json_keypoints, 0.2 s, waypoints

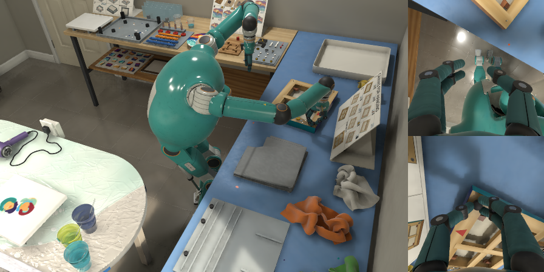R 607 -104 857, -8 5 -100, -100 4 8, 7, tips 0 -12 145, 12 12 146, -12 13 147. L 293 138 1052, 0 1 -100, -1 -100 -1, 40, tips 0 29 146, 12 -28 147, -12 -28 147. Base. Camera 150 -1478 2027, -6 74 -67, 100 2 -7
{"right": {"points": [616.1, -110.1, 976.7, 620.5, -104.3, 856.2, 593.4, -103.1, 858.3], "thumb": [0.0, -12.0, 145.2], "index": [11.5, 11.7, 146.3], "middle": [-11.5, 13.0, 146.6]}, "left": {"points": [292.8, 136.7, 1172.1, 293.1, 107.6, 1052.0, 293.6, 167.4, 1052.4], "thumb": [0.0, 29.1, 145.7], "index": [11.5, -27.9, 146.6], "middle": [-11.5, -27.9, 146.6]}, "base": [0.0, 0.0, 0.000]}

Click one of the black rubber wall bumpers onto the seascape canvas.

{"right": {"points": [616.1, -110.1, 976.8, 617.0, -104.2, 856.5, 597.0, -103.3, 858.1], "thumb": [0.0, -1.7, 140.7], "index": [11.5, 4.7, 144.2], "middle": [-11.5, 3.1, 142.7]}, "left": {"points": [292.8, 136.7, 1172.2, 293.2, 107.3, 1052.0, 293.6, 167.7, 1052.4], "thumb": [0.0, 29.0, 145.7], "index": [11.5, -27.6, 147.0], "middle": [-11.5, -27.6, 147.0]}, "base": [-0.1, -0.1, 0.000]}
